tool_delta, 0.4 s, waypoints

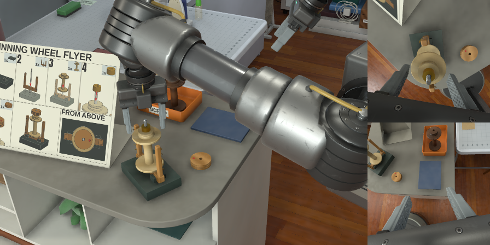R 218 609 1211, -53 84 13, 24 0 97, 66. L -124 726 1015, 0 100 0, 98 0 19, 71. Camera 898, -3 58 81, 100 4 0

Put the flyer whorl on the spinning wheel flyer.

R500500500 L500500495500500500504
